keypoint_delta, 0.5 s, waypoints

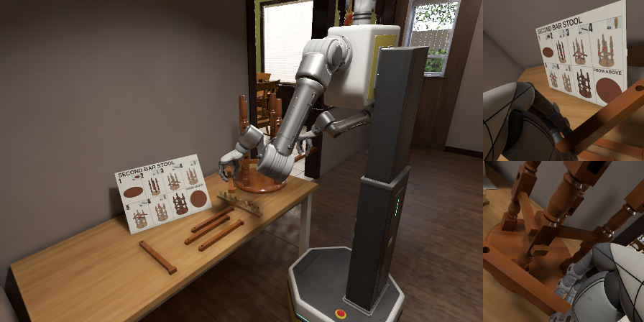R 328 593 1481, -1 100 -1, -76 0 65, 14, tips 16 33 134, 25 64 135, 6 64 135, -11 63 131. L -81 578 1181, 0 100 -1, 100 0 4, 14, tips 16 -33 134, 24 -64 135, 7 -64 135, -11 -63 131. Base. Camera 1411, -2 39 92, 100 4 0

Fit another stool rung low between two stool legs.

R499498494489499510510499493t499528489i498484494m500493497r500496498 L499500494486500501514500502t493473489i498514494m499508497r500505498 B513479495
